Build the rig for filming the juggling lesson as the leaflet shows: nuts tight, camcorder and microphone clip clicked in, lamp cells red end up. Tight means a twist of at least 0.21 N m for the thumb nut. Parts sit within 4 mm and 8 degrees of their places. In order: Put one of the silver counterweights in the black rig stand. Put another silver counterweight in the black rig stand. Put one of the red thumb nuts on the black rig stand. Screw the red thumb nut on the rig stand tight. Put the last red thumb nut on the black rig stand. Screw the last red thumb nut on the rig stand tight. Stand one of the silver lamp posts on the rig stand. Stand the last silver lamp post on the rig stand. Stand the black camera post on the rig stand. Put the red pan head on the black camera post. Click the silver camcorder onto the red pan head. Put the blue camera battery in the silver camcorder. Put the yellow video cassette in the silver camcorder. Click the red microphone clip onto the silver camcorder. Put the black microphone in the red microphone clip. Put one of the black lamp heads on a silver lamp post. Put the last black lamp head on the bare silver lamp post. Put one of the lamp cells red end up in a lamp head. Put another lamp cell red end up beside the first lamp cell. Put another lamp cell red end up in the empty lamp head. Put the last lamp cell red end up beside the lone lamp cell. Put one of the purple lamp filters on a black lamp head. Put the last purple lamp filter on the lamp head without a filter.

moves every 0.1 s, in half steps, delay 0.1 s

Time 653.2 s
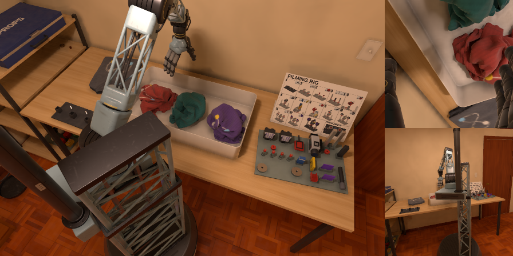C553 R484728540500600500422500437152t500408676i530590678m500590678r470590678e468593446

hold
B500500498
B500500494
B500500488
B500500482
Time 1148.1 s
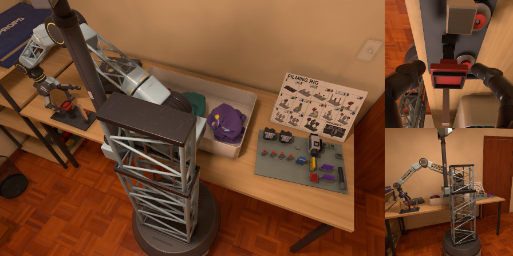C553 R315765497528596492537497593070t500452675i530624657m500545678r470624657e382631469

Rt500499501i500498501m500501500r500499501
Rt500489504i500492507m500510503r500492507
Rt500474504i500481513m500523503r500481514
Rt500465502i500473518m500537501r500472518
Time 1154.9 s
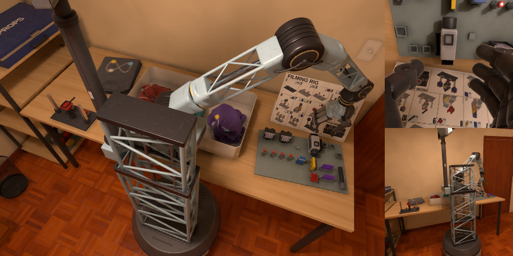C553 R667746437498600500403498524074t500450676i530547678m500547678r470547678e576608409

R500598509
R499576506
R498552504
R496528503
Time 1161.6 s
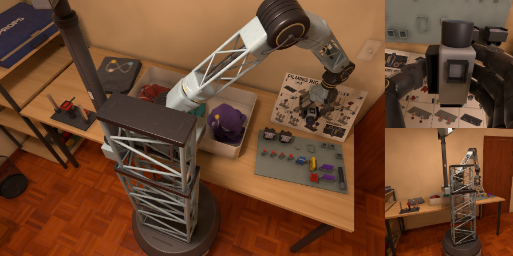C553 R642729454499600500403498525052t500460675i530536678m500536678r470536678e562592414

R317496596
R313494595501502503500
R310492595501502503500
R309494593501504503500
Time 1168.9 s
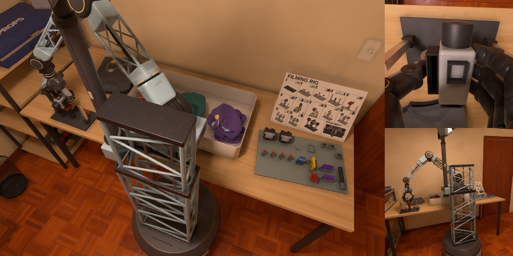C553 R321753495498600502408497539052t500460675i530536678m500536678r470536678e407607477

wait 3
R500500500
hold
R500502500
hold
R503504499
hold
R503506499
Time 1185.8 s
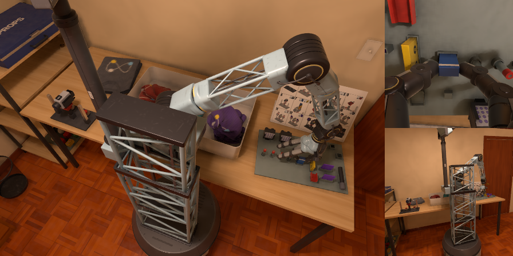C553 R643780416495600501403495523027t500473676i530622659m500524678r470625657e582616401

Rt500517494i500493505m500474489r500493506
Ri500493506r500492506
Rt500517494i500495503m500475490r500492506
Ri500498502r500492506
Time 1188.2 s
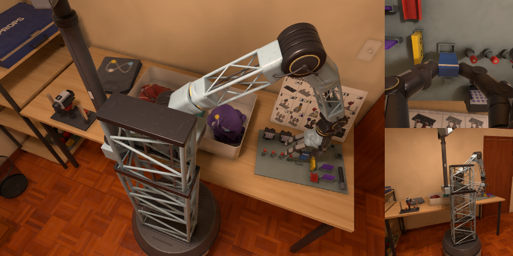C553 R643767417496600501403496524024t500474676i530595676m500522678r470595676e576607401

R499440502
R496418505
R484402510
R468388525
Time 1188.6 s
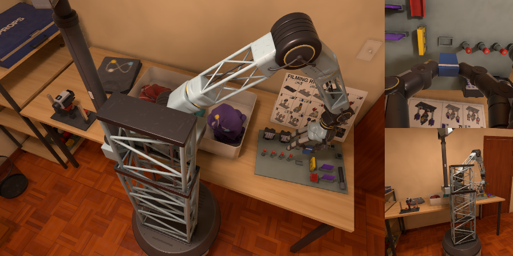C553 R642753418496600501403496524024t500474676i530595676m500522678r470594676e569600401

R452386541
R425396568
R397414590499502502500
R368442610
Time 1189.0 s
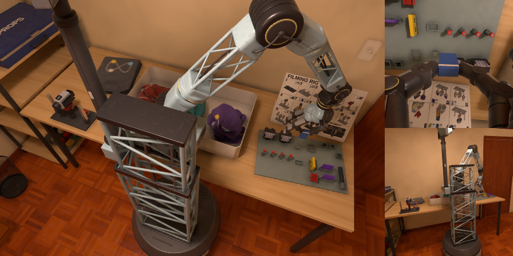C553 R630731428496600501403496524024t500474676i530595676m500522678r470594676e553585405

R350468619499502502500
R345490616
R345500610502504501500
R340504603
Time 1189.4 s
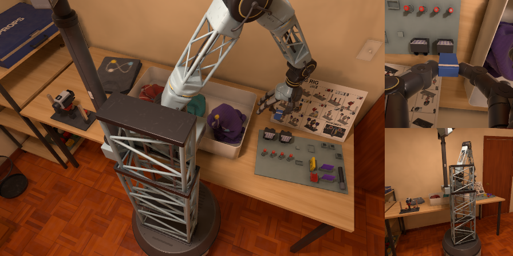C553 R600725451497600500403497525024t500474676i530595676m500522678r470594676e533573415

R333502600501502503500
R326498599501502503500
R325496596501504503500
R328496591
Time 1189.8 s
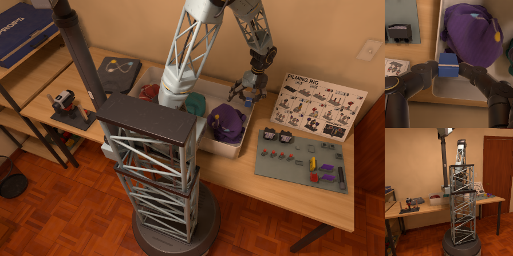C553 R566725472497600500404497528024t500475676i530595676m500522678r470594676e516567423

R334496587501502503500
R341498582501502503500
R343500578501502503500
R346500572501502503500
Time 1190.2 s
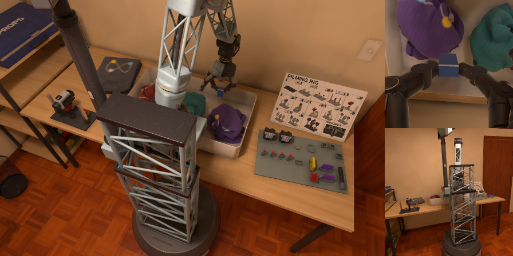C553 R533724489498600500405498530024t500475676i530595676m500522678r470594676e501564427

R347500569501502503500
R352498564501502503500
R356498560501502503500
R361496555
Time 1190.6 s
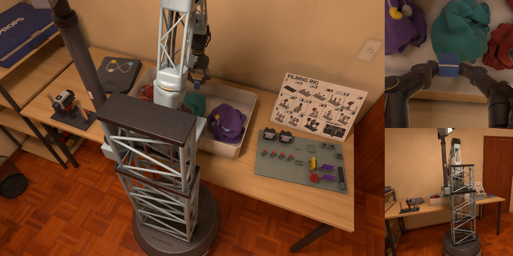C553 R503724503498600500405499531024t500475676i530595676m500522678r470594676e494563432

R366498549503502504500
R368500543e497510539
R370502540501502503500
R372502536t500518493
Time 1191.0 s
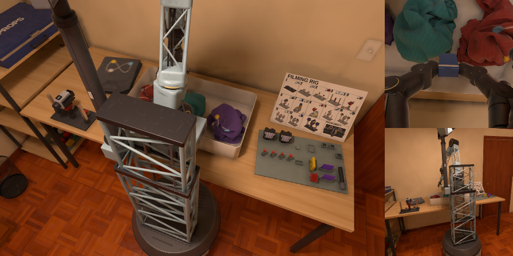C553 R475724512498600500405498533024t500475676i530595676m500522678r470594676e491565439

R371502534501502503500
R370502526501502503500
R371502520501502503500
R369502515501502503500
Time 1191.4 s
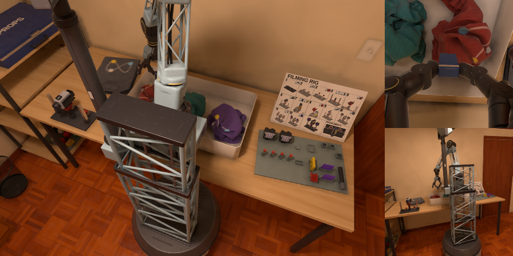C553 R449724518498600500406498534024t500475675i530595676m500522678r470594676e488567450

R367502509
R364500501499502502500
R361498498
R359500493501502503500
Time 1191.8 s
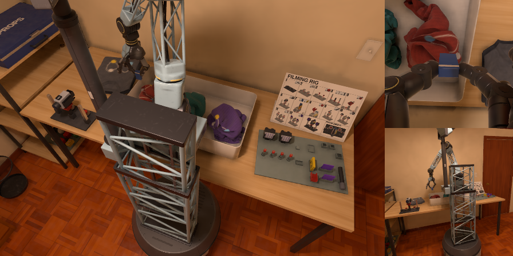C553 R422724520498600500407498536024t500475675i530595676m500522678r470594676e479571460

R360504491501502503500
R360506486
R357502483500502500500
R350496479
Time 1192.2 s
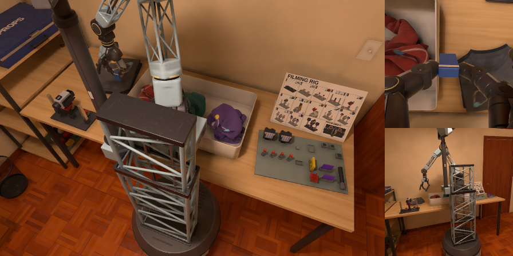C553 R393725518498600500407498537024t500475675i530595676m500522678r470594676e466576469

R342492478502502501500
R336492481
R337494484
R347498487
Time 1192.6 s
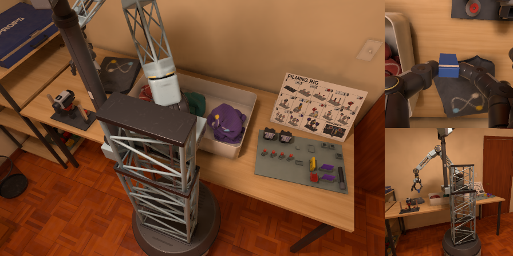C553 R360724514499600500408499538024t500475675i530595676m500522678r470594676e448584476

R366502487501500503500e422552525
R385504489
R409512490
R432524490
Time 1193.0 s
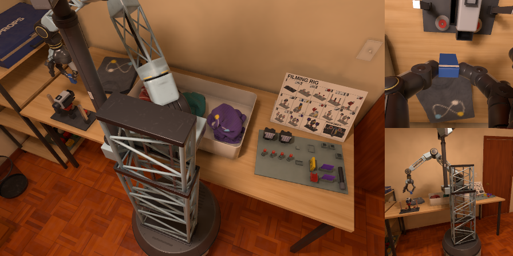C553 R333725512498600500408499539024t500475675i530595676m500522678r470594676e430595481

R458534491
R481532498
R496522500
hold
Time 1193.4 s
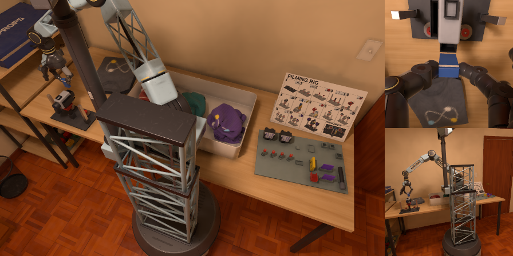C553 R325731510498600500408499539024t500475675i530595676m500522678r470594676e422601483

hold
hold
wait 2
R499502497
R498506495
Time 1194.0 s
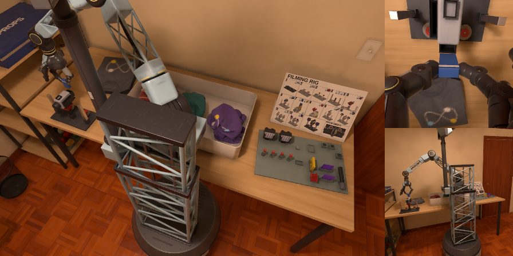C553 R325731510498600500408498538024t500475675i530595676m500522678r470594676e421602483

R497512492499500502500
R497518492
R499520493499500502500
R499520493
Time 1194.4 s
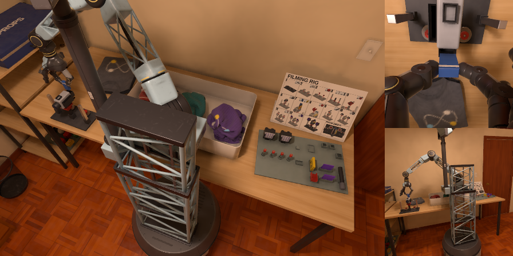C553 R324734509497600500408497538024t500475675i530595676m500522678r470594676e421602483

R501516494501500503500
R500510496
R500504500
hold
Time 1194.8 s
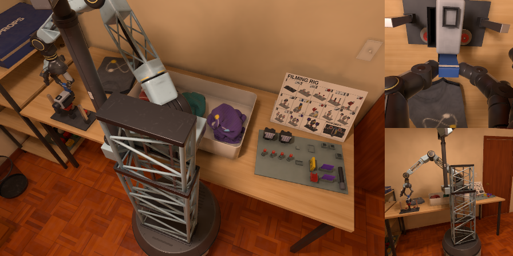C553 R324737508496600500408496538024t500475675i530595676m500522678r470594676e420603484

hold
hold
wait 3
R504500497
R504502497
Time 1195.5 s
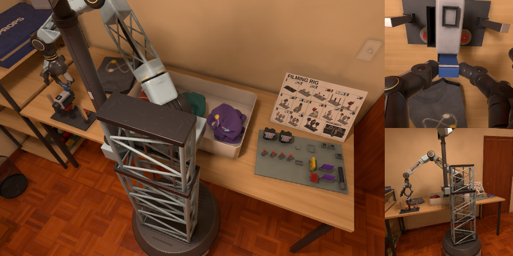C553 R324738508496600500408496538024t500475675i530595676m500522678r470594676e420603484

R503504499
R500504500
R501504498
R501504498
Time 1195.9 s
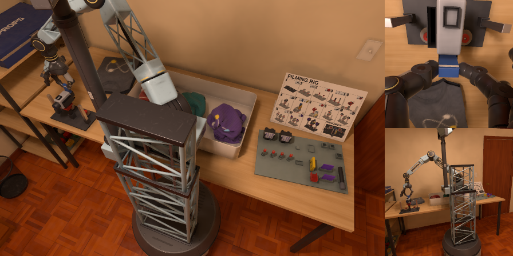C553 R324738508496600500408496538024t500475675i530595676m500522678r470594676e420603484

R501508498
R500510500
R500510500
R502510501
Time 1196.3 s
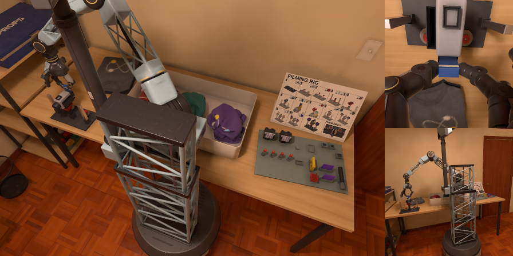C553 R324740508496600500408496538024t500475675i530595676m500522678r470594676e419604484

R502510501
R502512501
R499512502
R500512500
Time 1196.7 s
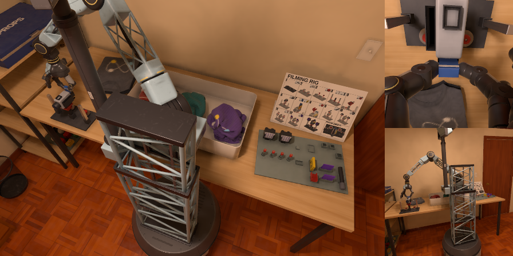C553 R325743508496600500408496538024t500475675i530595676m500522678r470594676e418605485

R500510500
R501508498
R500508500
R500508500
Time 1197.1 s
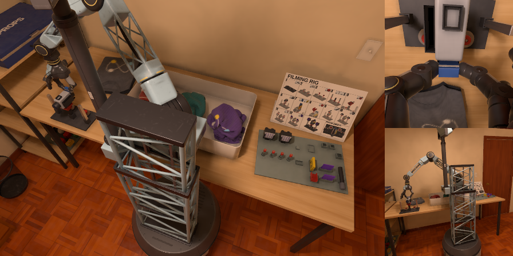C553 R324745508496600500408496538024t500475675i530595676m500522678r470594676e417606485

R502506501
R500498500
R499498497
hold
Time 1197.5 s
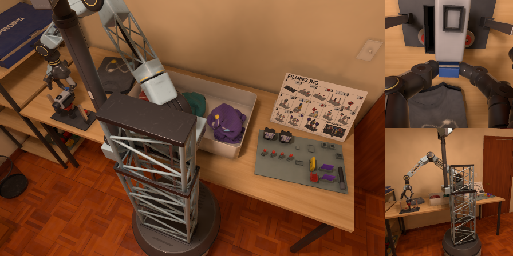C553 R324745508495600500408496538024t500475675i530595676m500522678r470594676e417607486

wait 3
Rt500514495m500480493
Rt500505498m500492498
Rt500499500m500499500
Rm500500499
Rm500501500
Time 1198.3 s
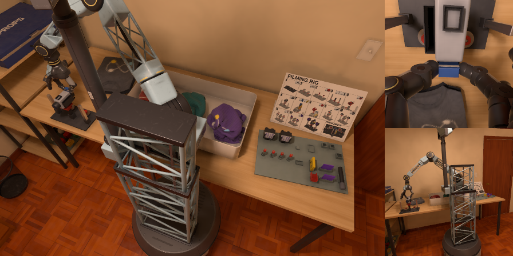C553 R324745508495600500408496538026t500473675i530595676m500523678r470594676e417607485

Rt500499500
Rt500498500m500502500
Rt500493500i500508496m500507500r500509496
Rt500491500i500519490m500508500r500519490
Rt500494500i500520488m500505500r500522486
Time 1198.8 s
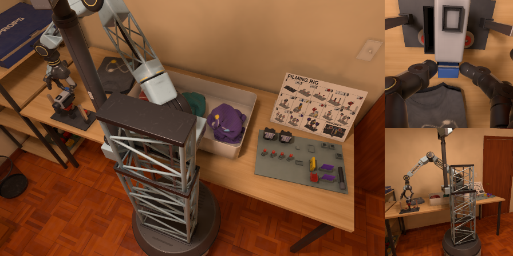C553 R324745508496600500408496538036t500469675i530599674m500528678r470600674e417607485

Rt500498500i500517488r500518487
Ri500512491r500512491
Ri500508493r500507494
Ri500504496
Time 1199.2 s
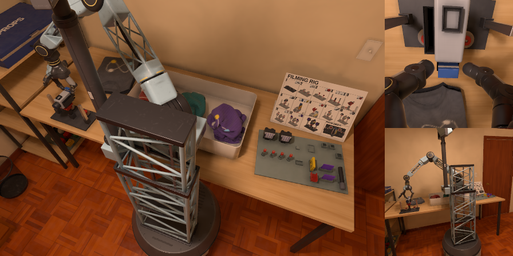C553 R324745508496600500408496538043t500465676i530622659m500532678r470622659e417607485

Ri500501499r500502498
Ri500505496
Ri500505496
Rt500499500m500502500
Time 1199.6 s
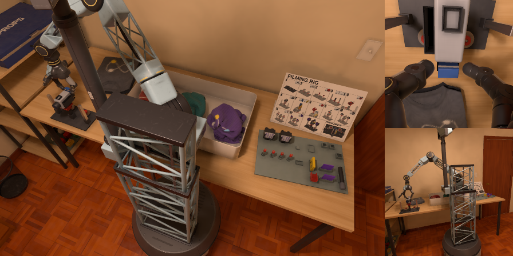C553 R324745508496600500408496538043t500465676i530623658m500532678r470624657e417607485

R500488500t500495500m500506500
R500474500t500492500m500509500
R503454499t500489500m500510500
R510440498m500508500
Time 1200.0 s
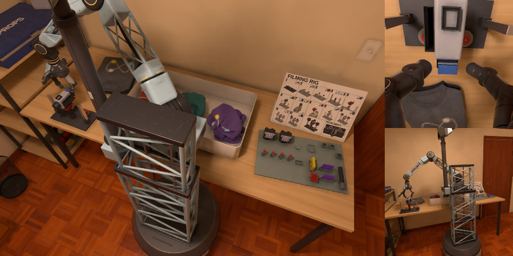C553 R324742508495600500408496538055t500460676i530623658m500538678r470625657e418606485

R539440501i500502498
R575452505
R614472512
R639486520
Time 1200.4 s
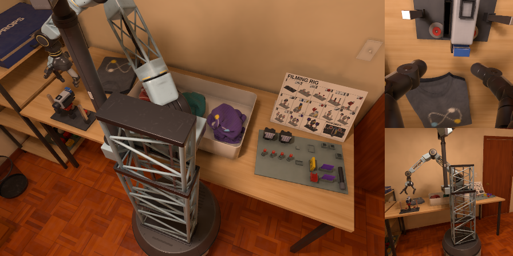C553 R334731509495600501408495538067t500454676i530623659m500544678r470625657e426597481

R661496524498504499500
R676498526498508499500
R684500524499514497500
R687502521497520496500
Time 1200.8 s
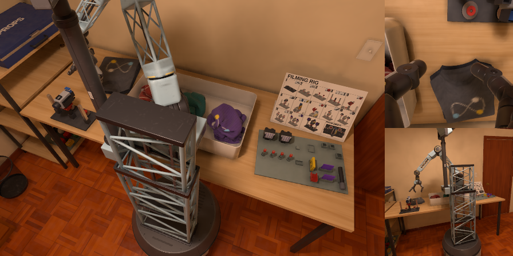C553 R368730513495600501409495542067t500454676i530623659m500544678r470625657e447585477

R686502518497524496500
R686502518499526497500e578460449
R682500514499524497500
R673496505499524497500
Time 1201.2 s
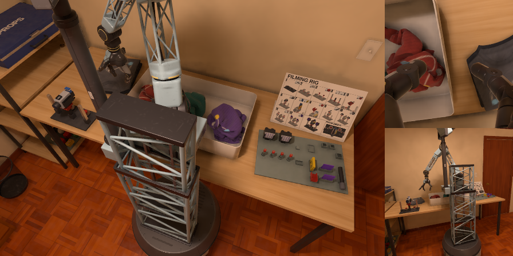C553 R406731517495600501417496556067t500454676i530623659m500544678r470625657e465576468

R670496501499524497500
R668498496499522497500
R666500491499522497500
R664502485499522497500
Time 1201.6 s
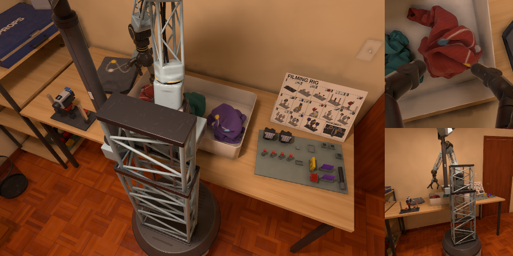C553 R441730516496600502427496569067t500454676i530623659m500544678r470625657e479570457

R664502477499522497500
R661502470499522497500
R656500466499524497500
R653498462497522496500
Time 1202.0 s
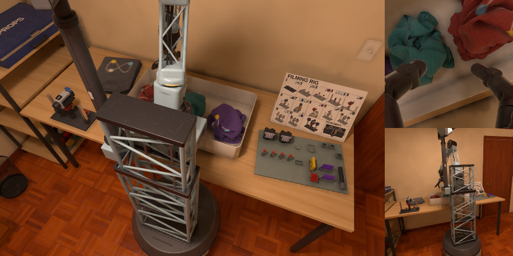C553 R474731511496600502439496579067t500454676i530623659m500544678r470625657e488567446

R654498456497522496500
R655500450499522497500
R656502442499522497500
R655498435499522497500
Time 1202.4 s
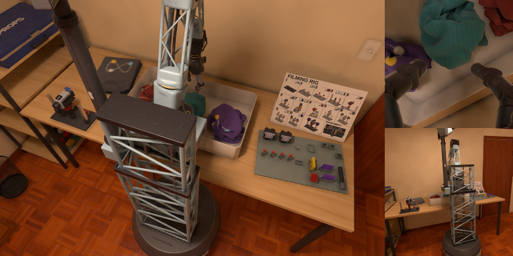C553 R506731501497600502453497588067t500454676i530623659m500544678r470625657e494565439

R654496432497524496500
R661496428498524495500
R667500425497524496500
R674504419497524496500
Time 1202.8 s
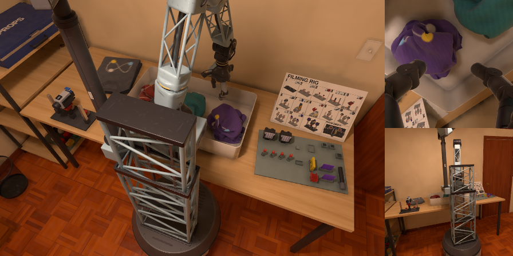C553 R538730487498600502468498595067t500454676i530623659m500544678r470625657e501565433

R682506412497526496500
R684506408497528496500
R684500408497528496500
R682496403497526496500
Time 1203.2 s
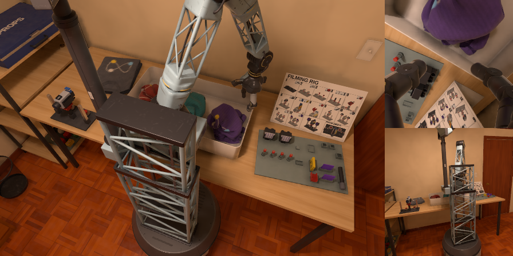C553 R574731468498600501486498599067t500454676i530623659m500544678r470625657e516568430

R682494394497526496500
R673496388497528496500
R663500385497528496500
R656502386499526497500
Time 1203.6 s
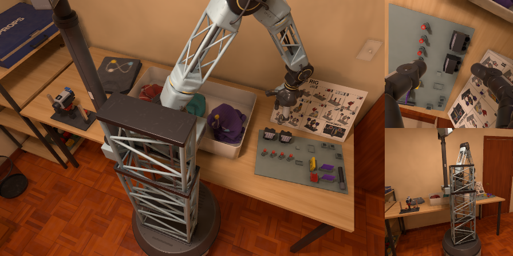C553 R609730446498600501505499600067t500454676i530623659m500544678r470625657e533574426

R656502386499526497500
R658508387497524496500
R657522393497518496500
R627558415
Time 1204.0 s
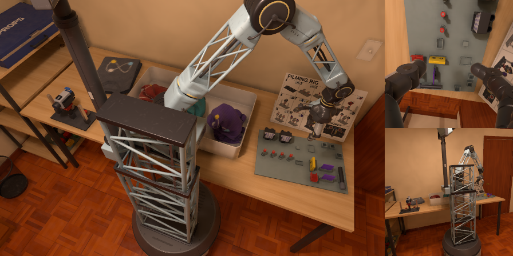C553 R641731423499600500523500597067t500454676i530623659m500544678r470625657e551585419

R582604444
R540626472499500497500
R518622491
R508604497
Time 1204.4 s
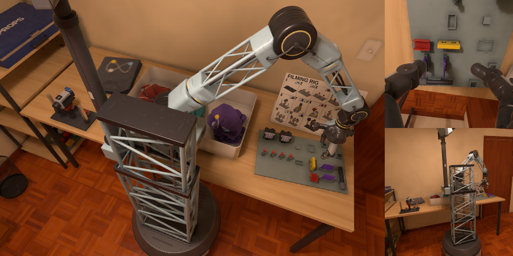C553 R656751411498600500525500597067t500454676i530623659m500544678r470625657e571602414

R502586501
R498564504
R498544504
R498526504
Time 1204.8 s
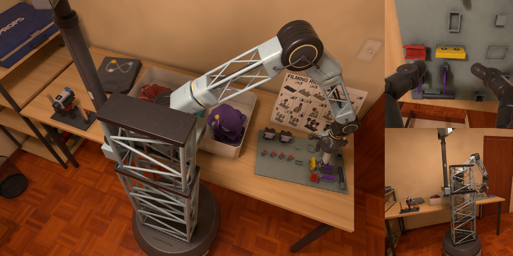C553 R656768411499600500525500597067t500454676i530623659m500544678r470625657e579612413

hold
R499502502
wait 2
R500502500
R500504500
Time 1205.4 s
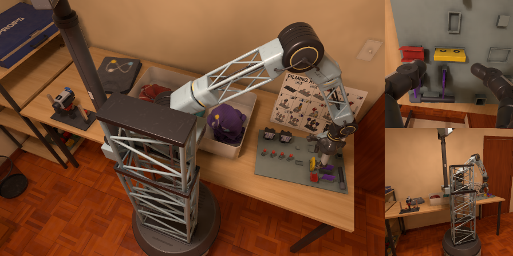C553 R657770411500600500525500597067t500454676i530623659m500544678r470625657e580614413

R502508501502500501500
R503512504
R504518502503498499500
R504522502503498499500
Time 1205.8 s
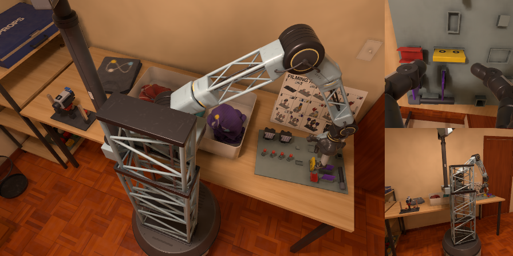C553 R657771411499600501525499597067t500454676i530623659m500544678r470625657e581615413

R502524501503498499500
R499526502
R499524502
R500518500
